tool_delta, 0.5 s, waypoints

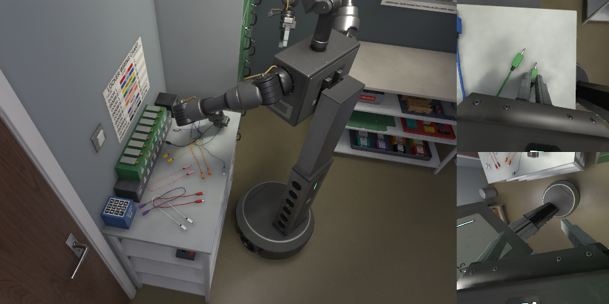R 310 868 1414, -8 83 -55, 3 55 83, 110. L 20 1333 1294, 16 91 39, 92 0 -39, 11. Base. Camera 1348, 3 77 63, 100 -5 0

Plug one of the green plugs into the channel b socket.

R501500500 L506500489500499500489 B500500500
